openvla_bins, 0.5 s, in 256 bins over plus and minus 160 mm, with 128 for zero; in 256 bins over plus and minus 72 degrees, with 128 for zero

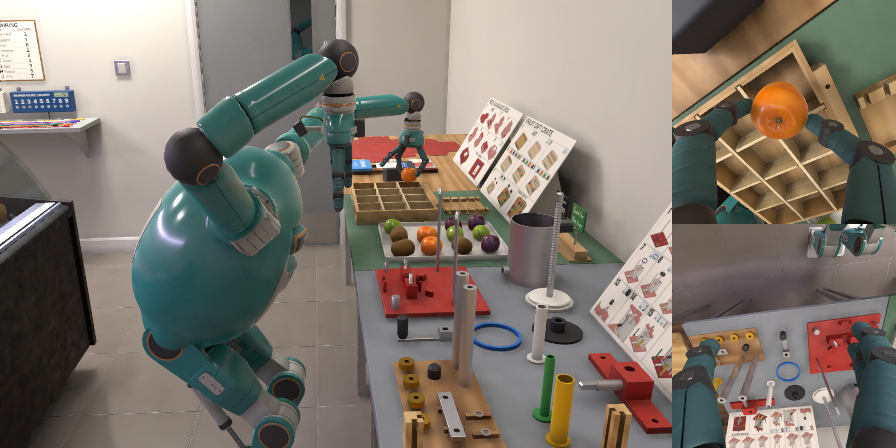R 8 -61 1144, 2 94 33, 5 -33 94, 126, tips 0 -75 146, 12 74 147, -12 74 147. L 254 -180 2113, -1 94 34, 83 20 -51, 82, tips 0 29 143, 12 -38 149, -12 -103 128. Base. Camera 629, -2 -94 -33

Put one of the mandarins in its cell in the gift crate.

128 128 128 128 128 128 255 128 128 128 128 128 128 128 128 128 129 134 134 128 128 128 137 128 128 128 128 128 128 128 128 128 128 128 128
